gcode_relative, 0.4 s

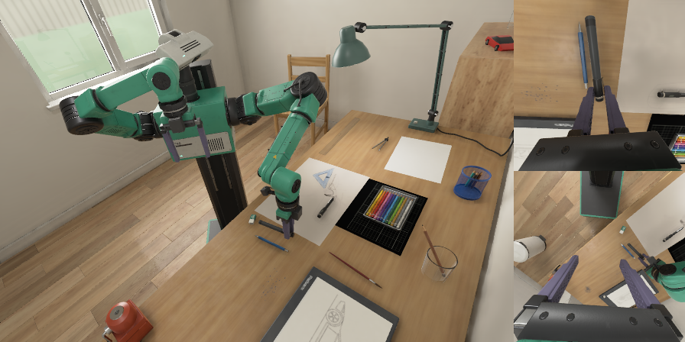R 330 23 1104, 0 0 -100, 0 100 0, 80. L 422 272 803, -3 -3 -100, -80 60 0, 19. Camera 965 223 1499, -79 -3 -61, 8 99 -14

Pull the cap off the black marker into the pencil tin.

T1 G91 G1 X9.7 Y7.7 Z-16.9 A4.2 B-0.9 C8.4 S42.0
T2 G91 G1 X-1.3 Y2.6 Z2.8 A0.5 B1.0 C3.6 S0.0
